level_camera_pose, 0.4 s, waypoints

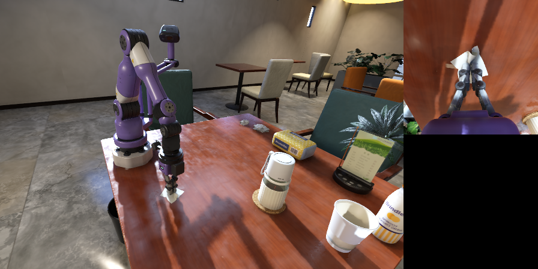R -69 433 452, 0 100 -1, 74 1 68, 2. Camera 447, 3 46 89, 100 -6 0
R483608363500600499574501568002

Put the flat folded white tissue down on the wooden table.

R490608371500600500573500568000
